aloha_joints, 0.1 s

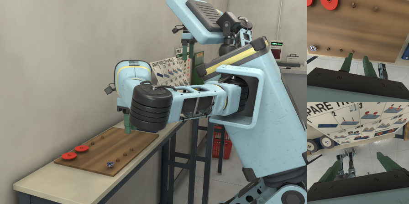R joints 17 128 44 113 -44 96 -135, 365 -300 285, 0 0 -100, 0 -100 0, 110. L joints 122 68 -82 128 -82 97 -125, 397 297 75, 1 -1 -100, -10 -100 1, 32. Torso joints 380. Base. Camera -41 1190 421, 36 -90 -24, -93 -38 2
[2.136, 1.185, -1.428, 2.235, -1.434, 1.701, -2.177, 0.29, 0.298, 2.242, 0.763, 1.972, -0.775, 1.684, -2.357, 1.00, 0.380, 0.000, 0.000, 0.000]

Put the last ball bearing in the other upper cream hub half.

[2.128, 1.330, -1.447, 2.204, -1.460, 1.701, -2.294, 0.29, 0.297, 2.243, 0.763, 1.972, -0.776, 1.683, -2.357, 1.00, 0.380, 0.000, 0.000, 0.000]
